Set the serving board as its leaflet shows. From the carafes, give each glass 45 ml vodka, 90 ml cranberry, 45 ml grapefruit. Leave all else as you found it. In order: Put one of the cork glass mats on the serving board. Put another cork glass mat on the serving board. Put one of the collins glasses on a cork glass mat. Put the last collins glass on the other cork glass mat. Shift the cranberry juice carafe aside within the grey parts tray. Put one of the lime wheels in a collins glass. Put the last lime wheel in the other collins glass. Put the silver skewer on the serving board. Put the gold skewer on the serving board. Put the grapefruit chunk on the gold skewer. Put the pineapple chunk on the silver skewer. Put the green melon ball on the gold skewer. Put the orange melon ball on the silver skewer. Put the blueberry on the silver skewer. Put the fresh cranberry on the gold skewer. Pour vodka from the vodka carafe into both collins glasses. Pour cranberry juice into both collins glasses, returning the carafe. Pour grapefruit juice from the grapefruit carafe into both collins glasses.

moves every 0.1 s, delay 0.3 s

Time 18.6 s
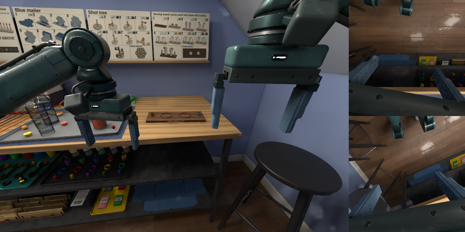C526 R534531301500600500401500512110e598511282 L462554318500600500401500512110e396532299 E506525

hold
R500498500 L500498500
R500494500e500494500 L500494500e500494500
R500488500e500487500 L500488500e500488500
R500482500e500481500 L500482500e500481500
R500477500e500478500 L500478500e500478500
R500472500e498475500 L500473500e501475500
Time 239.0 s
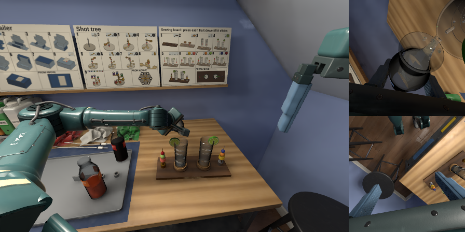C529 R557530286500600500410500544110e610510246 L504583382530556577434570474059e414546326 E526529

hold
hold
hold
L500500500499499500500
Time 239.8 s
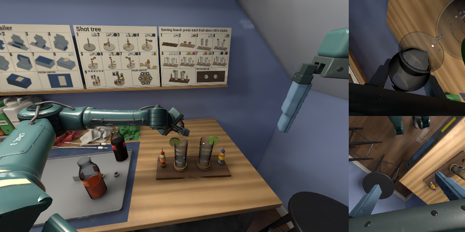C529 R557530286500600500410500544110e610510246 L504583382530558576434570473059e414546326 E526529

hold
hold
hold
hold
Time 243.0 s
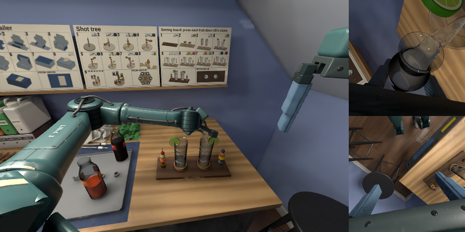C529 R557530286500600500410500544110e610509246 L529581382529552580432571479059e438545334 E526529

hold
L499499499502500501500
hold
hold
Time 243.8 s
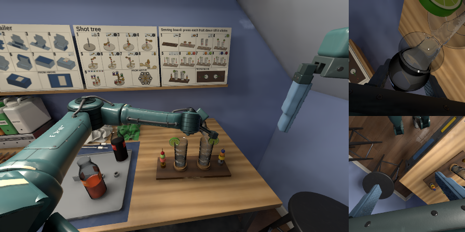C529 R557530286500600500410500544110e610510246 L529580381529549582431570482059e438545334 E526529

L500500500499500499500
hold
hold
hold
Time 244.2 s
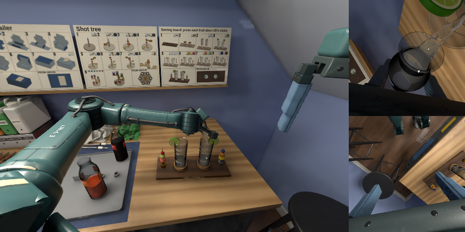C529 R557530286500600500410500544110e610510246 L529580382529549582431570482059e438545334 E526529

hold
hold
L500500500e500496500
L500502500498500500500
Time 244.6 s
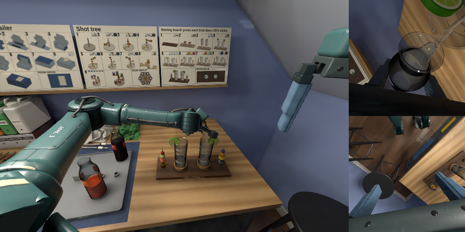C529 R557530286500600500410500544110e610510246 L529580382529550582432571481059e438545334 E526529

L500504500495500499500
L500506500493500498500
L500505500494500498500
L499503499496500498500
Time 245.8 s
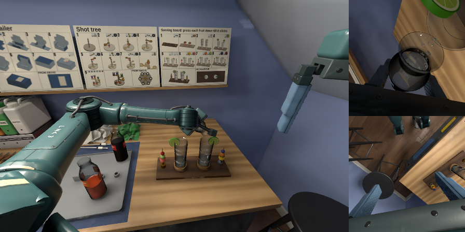C529 R557530286500600500410500544110e610510246 L528583382531557576434571474059e437545334 E526529

hold
hold
hold
hold
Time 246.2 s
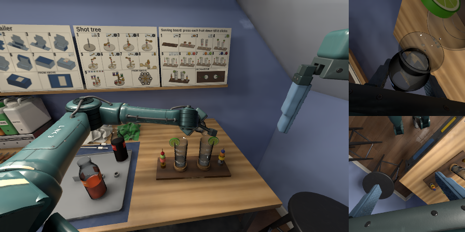C529 R557530286500600500410500544110e610510246 L529583382531557576434571474059e437545334 E526529

hold
hold
hold
hold
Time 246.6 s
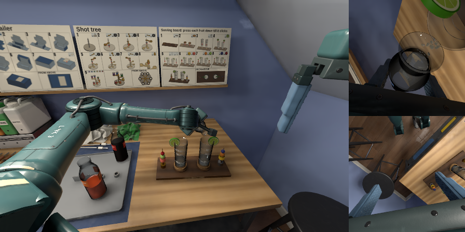C529 R557530286500600500410500544110e610510246 L529583382531557576434571474059e437545334 E526529

hold
hold
hold
hold
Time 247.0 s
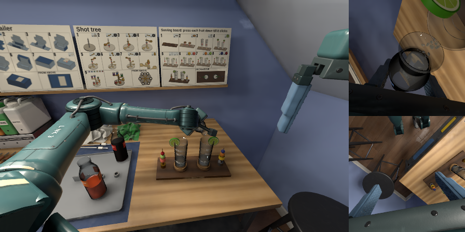C529 R557530286500600500410500544110e610510246 L529583382531557576434571474059e437545334 E526529

hold
L490492496498498499500
L479485493495496498500
L465479490492494496500
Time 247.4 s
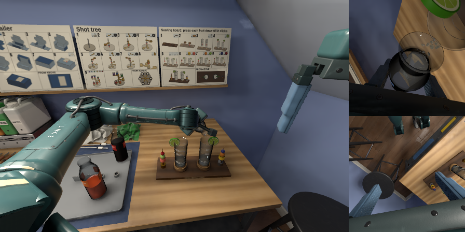C529 R557530286500600500410500544110e610510246 L529583382531557576434571474059e437545334 E526529

L456479489490492495500e463490488
L452476488490491494500e459488484
L452475487489491494500e461490482
L452474487489491495500e462492480
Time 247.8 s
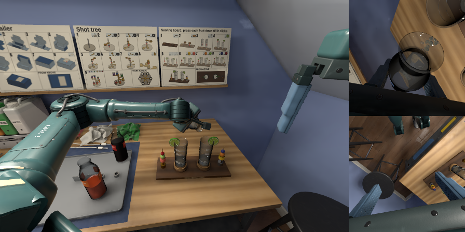C529 R557530286500600500410500544110e610510246 L518577379529562573439571464059e430543332 E526529

L452473487489491495500e463493478
L451474486489491494500e466495476
L450477484489491494500e465497473
L448482483489491493500
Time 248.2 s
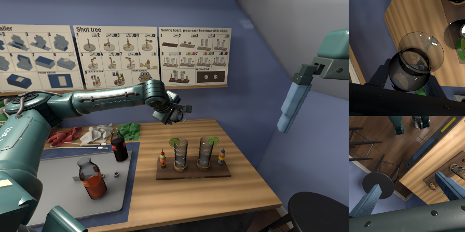C529 R557530286500600500410500544110e611510246 L498567374525571566451568446059e413539325 E526529

L447486483489491492500
L445492483490491492500
L445497483491491492500
L446499484492491491500
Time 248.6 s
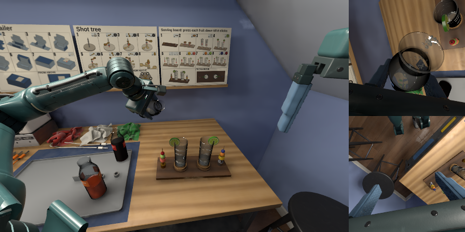C529 R557530286500600500410500544110e610510246 L477559367525578557465562430059e398538314 E526529

L446498485492491490500
L445499486491491490500
L445500487491491491500
L445500486492491491500e488516463
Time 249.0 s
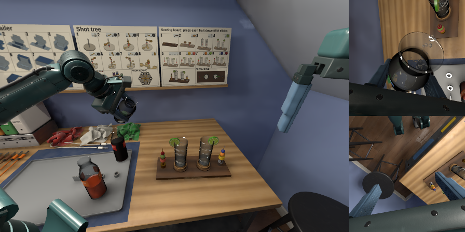C529 R557530286500600500410500544110e610510246 L455557360528582550483556419059e384543297 E526529

L446499485492491491500
L447499485492491491500
L448499487492491491500
L449502487492491490500e498511479
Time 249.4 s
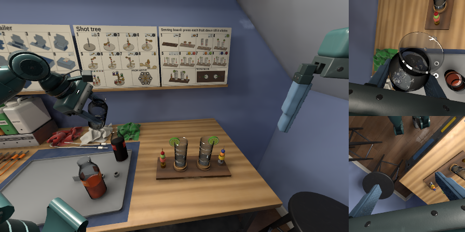C529 R557530286500600500410500544110e610509246 L432557355534583544501546411059e377549280 E526529

L450506485492491490500
L452515486493491490500
L454524487494491490500
L457531489495491490500
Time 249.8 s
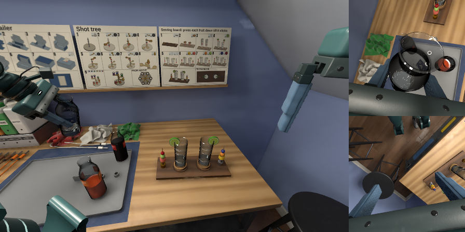C529 R556530286500600500410500544110e610510246 L410558349541583539518534408059e375555269 E526529

L461535490496490490500
L463538490496490490500e503514482
L463539490497491490500e504516486
L463539491497491490500
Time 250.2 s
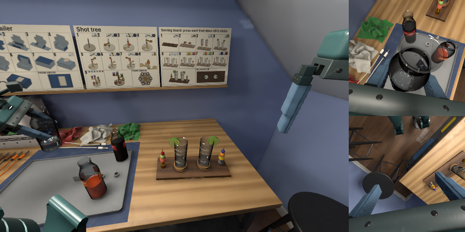C529 R557530286500600500410500544110e611510246 L391569344548579538535522409059e374559258 E526529

L463538491497491490500
L464537490496491490500
L465537490497491490500
L472534492497493492500
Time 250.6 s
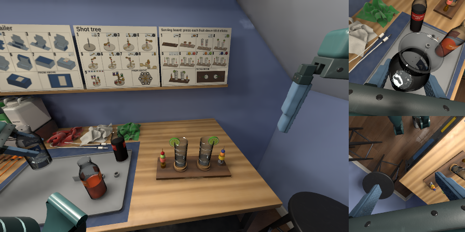C529 R557530286500600500410500544110e611510246 L376585340555573541549511414059e376565252 E526529

L480530494498495495500
L490523497
L496517498
L500511499
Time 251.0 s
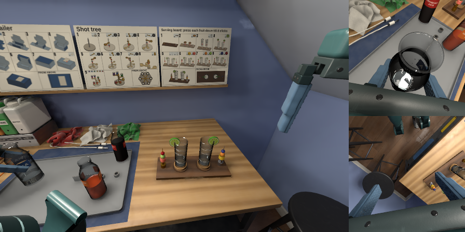C529 R557530286500600500410500544110e611510246 L363600337560567544559500419059e377568253 E526529

L500507499
hold
hold
hold
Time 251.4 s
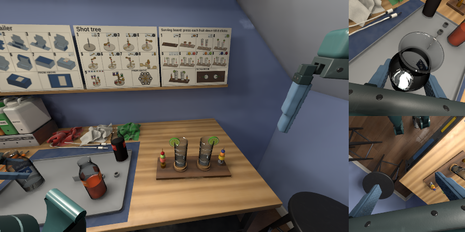C529 R557530286500600500410500544110e611510246 L361607336559567544560500420059e377570254 E526529

hold
hold
hold
hold
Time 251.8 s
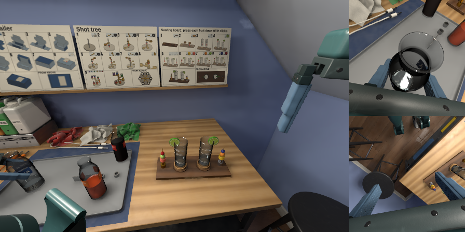C529 R557530286500600500410500544110e610510246 L361607336560567545560500420059e377570254 E526529

hold
hold
L500501500499500500517
hold
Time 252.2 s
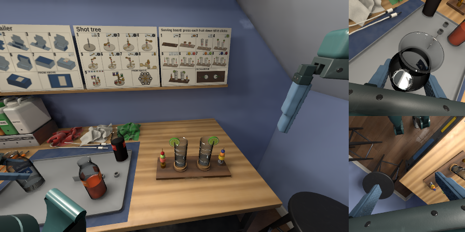C529 R557530286500600500410500544110e610510246 L361607336560567545560500420059e377570254 E526529

hold
hold
hold
hold
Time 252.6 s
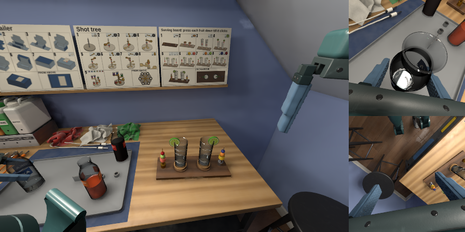C529 R557530286500600500410500544110e610510246 L361607336560567544560499420074e377570254 E526529

L489496493
L479492485
L472489479
L473485479
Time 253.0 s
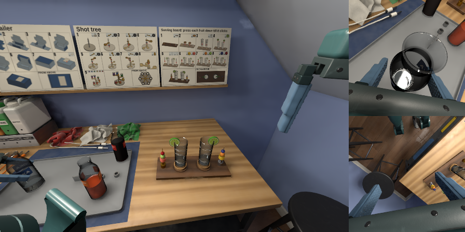C529 R557530286500600500410500544110e610510246 L361607336560567544560499420076e377570254 E526529

L482471485500501500500
L493456493500503501500
L503447501500505501500
L511448506499506501500
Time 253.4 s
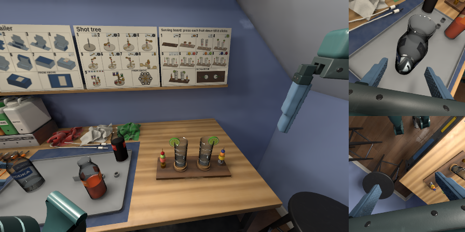C529 R557530286500600500410500544110e611510246 L350602328560567544560499420076e376566255 E526529

L525462516499510502500e497480508
L537479524499513502500
L545492529499515502500
L547498529499515501500
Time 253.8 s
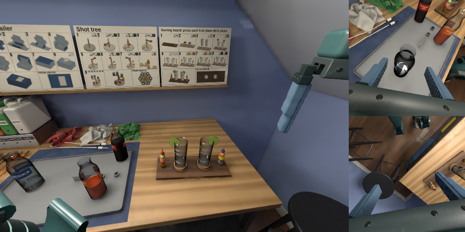C529 R557530286500600500410500544110e610510246 L352581328561568539554500416076e374557257 E526529

L548499529499515501500
L548499528499515500500
L548499528500515500500
L547500529500515499500
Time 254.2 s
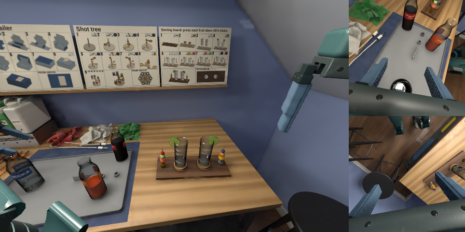C529 R557530286500600500410500544110e610510246 L370578340566571524535499406076e374553263 E526529

L547502529500515499500
L547506529500514498500
L545514527500513498500
L543523525500511498500
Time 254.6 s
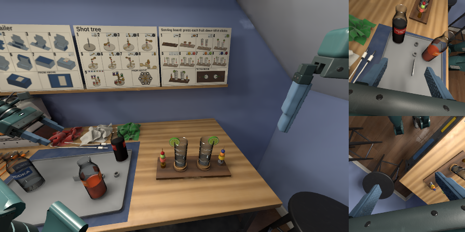C529 R557530286500600500410500544110e610510246 L390577352570571509514499401076e375551274 E526529

L539532523501509498500
L535537521501507498500
L528537519500505499500
L523532516500504499500
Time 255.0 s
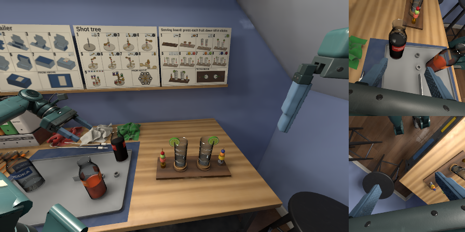C529 R557530286500600500410500544110e610510246 L409584363572569496496498400076e380548289 E526529

L516523511501503499500
L511515507501502499500
L506510504
L504506503500501500500
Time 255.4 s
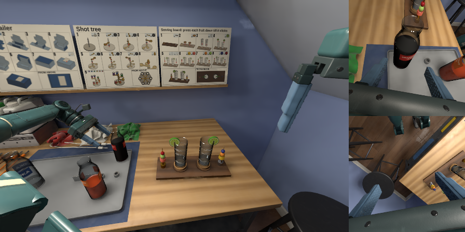C529 R557530286500600500410500544110e610510246 L421599370573567490488499401076e386547300 E526529

hold
hold
hold
L500500500
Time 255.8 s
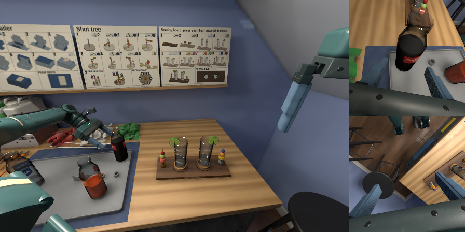C529 R557530286500600500410500544110e610510246 L423603372574567489486499401076e389548304 E526529

hold
L506502499
L516505496
L522507495
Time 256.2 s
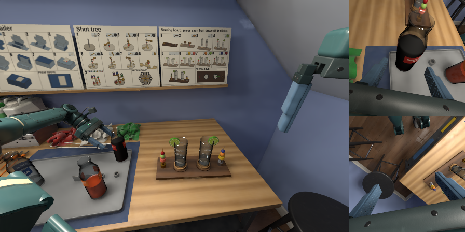C529 R557530286500600500410500544110e610510246 L423603372573567489486499401076e389548305 E526529

L524507496
L522507497
L519506497
L514504498
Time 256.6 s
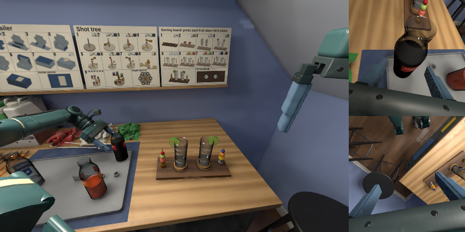C529 R557530286500600500410500544110e610510246 L430605370573567489486499401076e388548304 E526529

L509502498
L505501499
L502501500
hold
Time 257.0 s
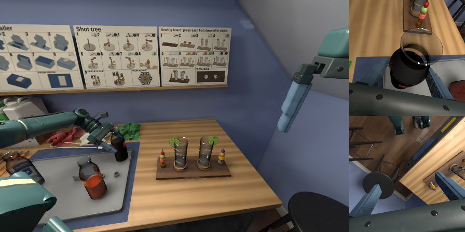C529 R557530286500600500410500544110e610510246 L437607369573567489486499401076e388548303 E526529

hold
L500500500500500500470
hold
hold
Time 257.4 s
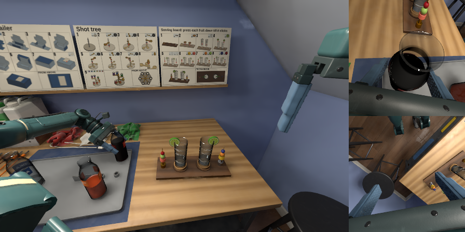C529 R557530286500600500410500544110e610510246 L438607369573567489486499401076e388548304 E526529

hold
hold
hold
L500496499
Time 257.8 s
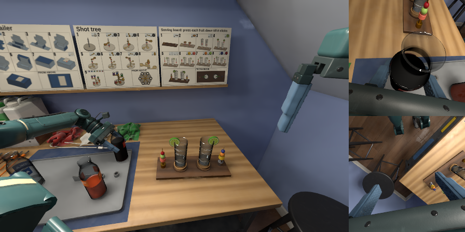C529 R557530286500600500410500544110e610510246 L438607369573567489486499401058e388548304 E526529

L500489499
L500483500
L500484500
L500487500
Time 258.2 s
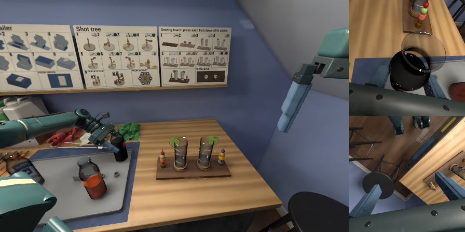C529 R557530286500600500410500544110e610510246 L438607369573567489486499401058e388548303 E526529

L500490501
L500493501
hold
hold
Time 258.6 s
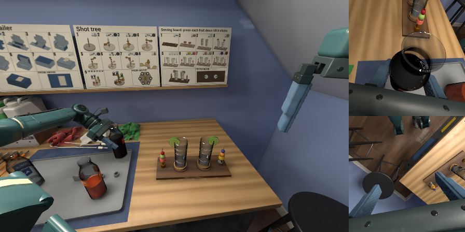C529 R557530286500600500410500544110e610510246 L438601369573567489486499401058e387547302 E526529

hold
L508497501503501502500
L518496503506502504500
L530496505510504506500
